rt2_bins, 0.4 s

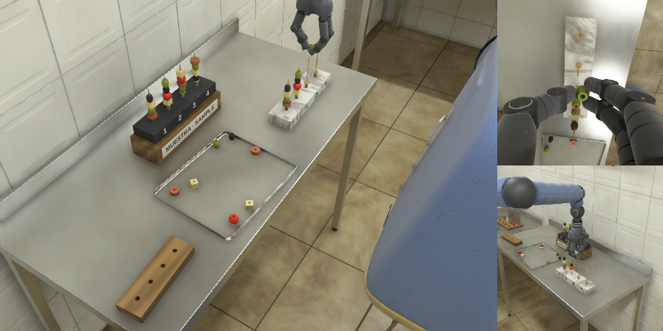R 689 -581 207, 0 1 -100, -100 -8 0, 8, tips 0 -16 177, 15 15 178, -15 14 179. Base. Camera 46 667 1070, 41 -58 -71, -82 -58 0

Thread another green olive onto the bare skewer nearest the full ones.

0 128 123 127 128 128 126 255 128 128 128 128 128 128 128 128 128 128 128 128
